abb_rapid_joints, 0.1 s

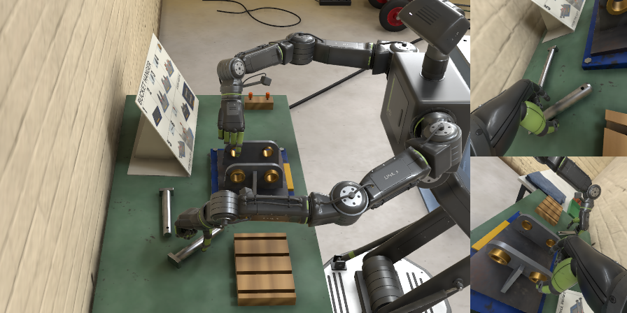R joints 90 15 -83 60 115 -71 -50, 558 17 963, -1 1 -100, -2 100 1, 42, tips 15 8 124, 15 85 126, 6 43 74, -10 40 66, -21 40 59. L joints 76 34 -59 37 91 -67 -52, 673 327 880, 4 3 -100, -70 71 -1, 29, tips 15 -17 124, 15 -77 125, 6 -44 74, -10 -40 66, -22 -39 60. Torso joints 367. Base. Camera 646 1501 2072, -4 -79 -61, -100 3 3
T_ROB_R: MoveAbsJ [90.3,14.8,-83.0,59.5,114.9,-70.8,-49.7], vmax, fine, tool0;
T_ROB_R: g_MoveTo 41.6;
T_ROB_R: Set_thumb [15.3,7.7,124.4];
T_ROB_R: Set_index [15.2,85.0,125.7];
T_ROB_R: Set_middle [6.2,43.5,74.3];
T_ROB_R: Set_ring [-9.8,40.0,66.3];
T_ROB_R: Set_little [-21.2,39.5,59.3];
T_ROB_L: MoveAbsJ [75.7,33.8,-58.8,36.9,91.0,-66.8,-52.0], vmax, fine, tool0;
T_ROB_L: g_MoveTo 28.8;
T_ROB_L: Set_thumb [15.0,-16.6,124.4];
T_ROB_L: Set_index [15.4,-77.1,125.2];
T_ROB_L: Set_middle [6.5,-43.7,74.2];
T_ROB_L: Set_ring [-9.8,-40.2,66.0];
T_ROB_L: Set_little [-21.5,-38.9,59.8];
Set_torso [366.6];
Set_base [0.0,0.0,0.0];

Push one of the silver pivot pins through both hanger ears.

T_ROB_R: g_MoveTo 41.1;
T_ROB_R: Set_thumb [15.2,8.0,124.4];
T_ROB_R: Set_index [15.3,84.8,125.6];
T_ROB_R: Set_middle [6.0,43.7,73.9];
T_ROB_R: Set_ring [-9.9,40.0,66.0];
T_ROB_R: Set_little [-21.8,39.7,58.8];
T_ROB_L: MoveAbsJ [75.6,33.6,-58.7,36.4,91.1,-66.7,-52.3], vmax, fine, tool0;
T_ROB_L: g_MoveTo 29.0;
T_ROB_L: Set_thumb [15.1,-16.4,124.4];
T_ROB_L: Set_index [15.4,-77.2,125.2];
T_ROB_L: Set_middle [6.5,-43.7,74.3];
T_ROB_L: Set_ring [-9.8,-40.3,65.8];
T_ROB_L: Set_little [-21.0,-39.0,59.2];
Set_base [0.0,-0.1,0.0];
